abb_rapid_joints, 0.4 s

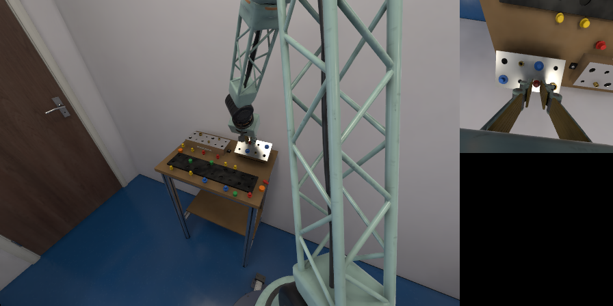R joints 6 25 129 -98 21 132, 727 -195 995, 41 -40 -82, 71 71 0, 22. Torso joints 82. Base. Head -21 39. Camera 60 179 1523, 72 -28 -63, -36 -93 0
MoveAbsJ [6.2,25.4,129.1,-97.9,20.9,131.9], vmax, fine, tool0;
g_MoveTo 21.5;
Set_torso [82.1];
Set_base [0.0,0.0,0.0];
Set_head [-21.0,39.1];

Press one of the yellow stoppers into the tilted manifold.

MoveAbsJ [5.8,23.6,127.7,-80.6,19.9,114.8], vmax, fine, tool0;
Set_head [-20.9,39.1];
